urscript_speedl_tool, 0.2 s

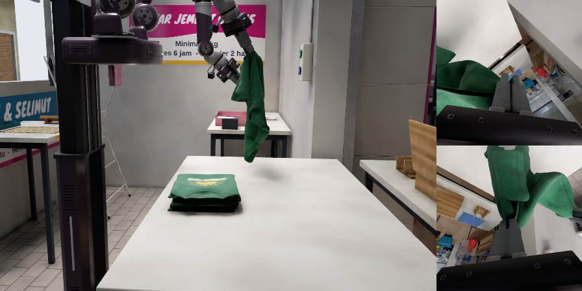R 109 -74 1510, 49 84 22, -65 18 74, 3. L 113 65 1736, 74 67 6, 50 -61 62, 7. Base. Camera 400, 0 18 98, 100 -1 0

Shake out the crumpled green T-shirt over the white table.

speedl(in_tool([0.045, 0.009, 0.050, 0.01, -0.05, 0.08]), a=5) # right
rq_move(255) # right
speedl(in_tool([-0.036, 0.119, -0.090, 0.03, 0.10, 0.40]), a=5) # left
rq_move(245) # left
set_base([0.000, 0.000, 0.00])
